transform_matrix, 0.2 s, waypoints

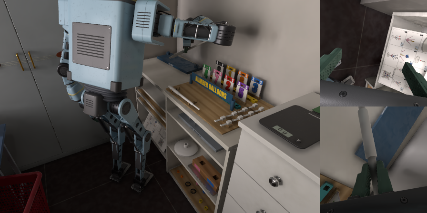R 444 -258 969, 45 21 -87, 80 35 49, 13. L 132 297 441, 55 -22 -80, 66 -48 58, 110. Base. Camera -876 -774 1435, 73 40 -55, 47 -88 -3
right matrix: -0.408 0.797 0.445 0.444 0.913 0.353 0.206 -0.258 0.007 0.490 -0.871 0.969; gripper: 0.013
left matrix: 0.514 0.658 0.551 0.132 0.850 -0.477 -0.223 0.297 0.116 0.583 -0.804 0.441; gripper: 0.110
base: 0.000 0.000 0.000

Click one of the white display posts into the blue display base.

right matrix: -0.490 0.720 0.491 0.479 0.864 0.475 0.166 -0.223 -0.113 0.506 -0.855 0.984; gripper: 0.000
left matrix: 0.514 0.657 0.552 0.132 0.850 -0.477 -0.224 0.298 0.116 0.584 -0.804 0.441
